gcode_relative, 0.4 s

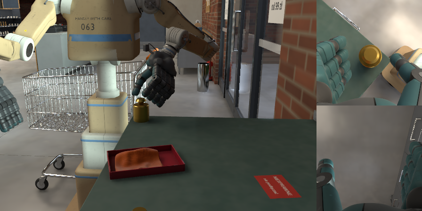R 662 -241 77, 0 0 -100, 0 100 0, 156, tips 0 -96 181, 43 93 184, 14 93 184, -14 93 184, -43 93 184. L 398 261 110, 40 -45 -79, -74 -68 1, 91, tips 0 60 180, 43 -57 183, 14 -57 183, -14 -57 183, -43 -57 183. Camera 1566 424 401, -96 -9 -28, -9 100 -1

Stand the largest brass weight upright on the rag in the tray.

T2 G91 G1 X3.2 Y-6.9 Z-30.7 A0.0 B0.0 C0.0 S79.8
T2 M100 (thumb) 0.0 -4.3 0.0
T2 M100 (index) 0.0 1.7 0.0
T2 M100 (middle) 0.0 1.7 0.0
T2 M100 (ring) 0.0 1.7 0.0
T2 M100 (little) 0.0 1.7 0.0
